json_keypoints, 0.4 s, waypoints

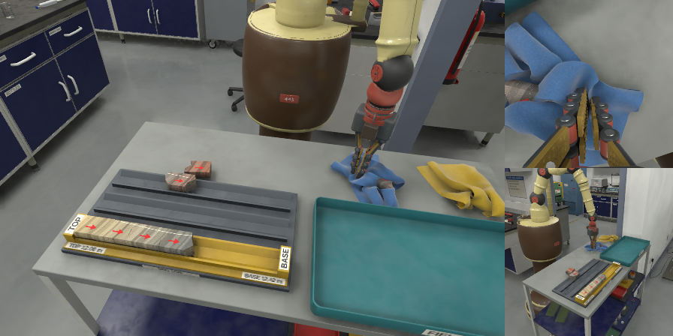R 448 210 28, 0 0 -100, -37 -93 0, 4. Base. Camera 1110 5 583, -74 -9 -67, -15 99 3
{"arm": {"points": [447.8, 210.3, 147.8, 452.4, 221.0, 27.8, 443.4, 198.9, 27.9]}, "base": [0.0, 0.0, 0.000]}

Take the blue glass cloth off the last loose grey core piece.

{"arm": {"points": [455.3, 231.2, 145.5, 449.6, 218.7, 25.9, 442.2, 200.5, 29.8]}, "base": [-0.3, -0.2, 0.000]}
